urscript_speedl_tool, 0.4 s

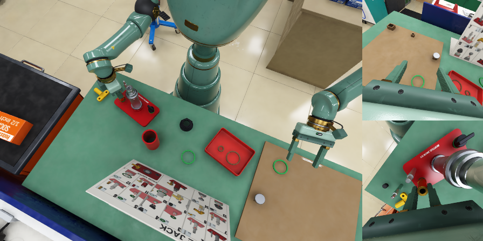R -260 768 430, 6 100 -2, 53 -4 -85, 25. L 417 689 129, -21 62 -76, -96 0 27, 76. Base. Camera 853, 1 93 37, 100 -1 0

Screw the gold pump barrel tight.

speedl(in_tool([0.000, 0.002, 0.000, 0.01, -0.01, 0.00]), a=5) # right
rq_move(163) # right
speedl(in_tool([0.000, 0.000, 0.000, 0.00, 0.00, 0.00]), a=5) # left
rq_move(78) # left
set_base([0.000, 0.000, 0.000])
